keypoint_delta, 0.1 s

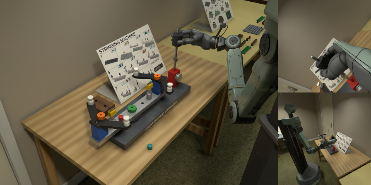R 190 586 1237, -95 3 -32, -31 8 95, 40, tips 14 27 148, 27 85 150, 5 87 150, -16 74 145. Base. Camera 895, 0 59 81, 100 -1 0

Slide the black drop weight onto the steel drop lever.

R500501499496502514505499486t508534490i500477493m500486496r500500500
